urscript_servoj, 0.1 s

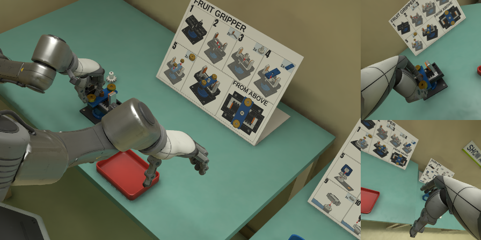R joints -4 111 -30 134 33 -31 80, 471 -458 256, 0 0 -100, 100 0 0, 104, tips 9 -10 133, 25 112 135, 7 113 135, -11 113 131. L joints 15 3 -59 113 -25 -112 72, 448 -7 102, 0 1 -100, -94 -34 0, 13, tips 15 -30 134, 16 -71 136, 7 -48 67, -11 -46 60. Torso joints 824. Base. Camera 93 -1075 1132, 38 60 -70, 89 -45 9
servoj([-0.0665, 1.9420, -0.5279, 2.3466, 0.5703, -0.5453, 1.3904]) # right
rq_move(0) # right
set_thumb([0.009, -0.010, 0.133]) # right
set_index([0.025, 0.112, 0.135]) # right
set_middle([0.007, 0.113, 0.135]) # right
set_ring([-0.011, 0.113, 0.131]) # right
servoj([0.2622, 0.0449, -1.0323, 1.9801, -0.4296, -1.9466, 1.2618]) # left
rq_move(222) # left
set_thumb([0.015, -0.030, 0.134]) # left
set_index([0.016, -0.071, 0.136]) # left
set_middle([0.007, -0.048, 0.067]) # left
set_ring([-0.011, -0.046, 0.060]) # left
set_torso([0.824])
set_base([0.000, 0.000, 0.0000])

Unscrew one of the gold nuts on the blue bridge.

servoj([-0.0661, 1.9345, -0.5260, 2.3467, 0.5725, -0.5524, 1.3842]) # right
servoj([0.3014, 0.2108, -1.0528, 2.1301, -0.2043, -1.7577, 1.0210]) # left
rq_move(217) # left
set_thumb([0.015, -0.029, 0.134]) # left
set_index([0.016, -0.072, 0.136]) # left
set_middle([0.007, -0.048, 0.068]) # left
set_torso([0.826])
set_base([0.000, 0.000, 0.0003])
